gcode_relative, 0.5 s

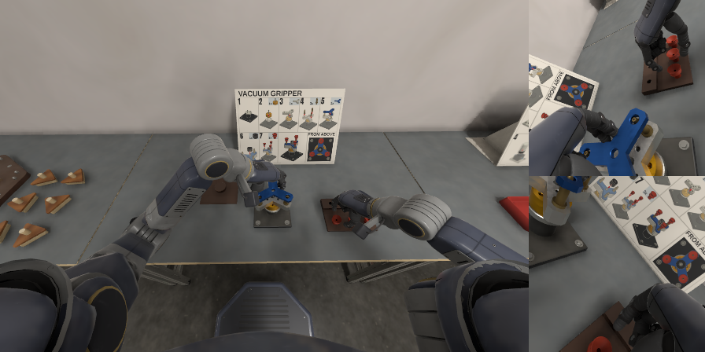R 354 -245 65, 0 0 -100, 92 39 0, 27, tips 15 18 124, 15 76 126, 6 44 74, -10 40 66, -22 39 59. L 390 -9 142, 1 -2 -100, -53 85 -2, 79, tips 15 -2 124, 23 -96 125, 7 -96 125, -10 -43 56, -22 -42 51. Base. Head 0 52. Camera 108 -1 589, 61 0 -79, 0 -100 0

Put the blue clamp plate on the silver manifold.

T1 G91 G1 X0.0 Y0.0 Z0.0 A0.0 B0.0 C0.0 S26.7
T2 G91 G1 X-0.9 Y0.3 Z-2.8 A0.0 B0.0 C0.0 S64.4
